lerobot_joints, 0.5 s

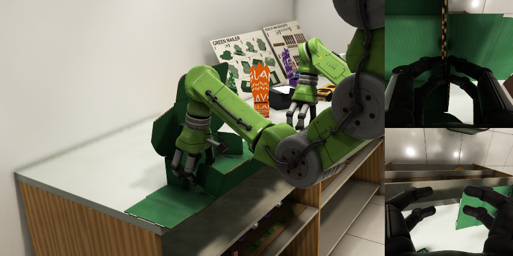R joints 28 4 35 71 129 158 -7, 480 -336 838, 2 29 -96, -13 95 29, 46, tips 18 -31 131, 18 31 131, -18 31 130, -18 -31 131. L joints -11 1 31 83 132 128 55, 546 120 842, 23 0 -97, -2 100 0, 3, tips 18 4 144, 18 -14 138, -18 -6 139, -18 8 140. Torso joints 696. Base. Camera -118 853 1297, 63 -71 -31, -76 -64 -7
{"right_j1.pos": 28.2, "right_j2.pos": 3.8, "right_j3.pos": 35.3, "right_j4.pos": 71.5, "right_j5.pos": 129.0, "right_j6.pos": 157.7, "right_j7.pos": -6.8, "right_grip.pos": 37, "right_thumb_x.pos": 18.3, "right_thumb_y.pos": -31.1, "right_thumb_z.pos": 130.8, "right_index_x.pos": 18.4, "right_index_y.pos": 31.0, "right_index_z.pos": 130.9, "right_middle_x.pos": -18.4, "right_middle_y.pos": 31.0, "right_middle_z.pos": 130.4, "right_ring_x.pos": -18.4, "right_ring_y.pos": -30.7, "right_ring_z.pos": 130.7, "left_j1.pos": -10.7, "left_j2.pos": 0.7, "left_j3.pos": 31.4, "left_j4.pos": 83.0, "left_j5.pos": 131.8, "left_j6.pos": 127.8, "left_j7.pos": 55.1, "left_grip.pos": 2, "left_thumb_x.pos": 18.1, "left_thumb_y.pos": 4.4, "left_thumb_z.pos": 144.4, "left_index_x.pos": 18.4, "left_index_y.pos": -14.3, "left_index_z.pos": 138.2, "left_middle_x.pos": -18.4, "left_middle_y.pos": -6.4, "left_middle_z.pos": 139.5, "left_ring_x.pos": -18.4, "left_ring_y.pos": 7.8, "left_ring_z.pos": 140.3, "t1.pos": 696.3, "forward.pos": 0.0, "left.pos": 0.0, "turn_left.pos": 0.0}

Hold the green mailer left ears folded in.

{"right_j1.pos": 17.0, "right_j2.pos": -17.5, "right_j3.pos": 58.3, "right_j4.pos": 83.9, "right_j5.pos": 123.7, "right_j6.pos": 160.4, "right_j7.pos": -31.5, "right_grip.pos": 31, "right_thumb_x.pos": 18.3, "right_thumb_y.pos": -27.0, "right_thumb_z.pos": 130.3, "right_index_x.pos": 18.4, "right_index_y.pos": 28.2, "right_index_z.pos": 130.4, "right_middle_x.pos": -18.4, "right_middle_y.pos": 27.8, "right_middle_z.pos": 130.3, "right_ring_x.pos": -18.4, "right_ring_y.pos": -27.9, "right_ring_z.pos": 130.3, "left_j1.pos": -10.7, "left_j2.pos": 0.8, "left_j3.pos": 31.3, "left_j4.pos": 82.9, "left_j5.pos": 131.8, "left_j6.pos": 127.8, "left_j7.pos": 55.2, "left_grip.pos": 2, "left_thumb_x.pos": 18.1, "left_thumb_y.pos": 4.1, "left_thumb_z.pos": 144.3, "left_index_x.pos": 18.4, "left_index_y.pos": -14.1, "left_index_z.pos": 138.2, "left_middle_x.pos": -18.4, "left_middle_y.pos": 1.8, "left_middle_z.pos": 135.7, "left_ring_x.pos": -18.4, "left_ring_y.pos": -1.6, "left_ring_z.pos": 135.9, "t1.pos": 696.2, "forward.pos": 0.1, "left.pos": 0.0, "turn_left.pos": 0.0}
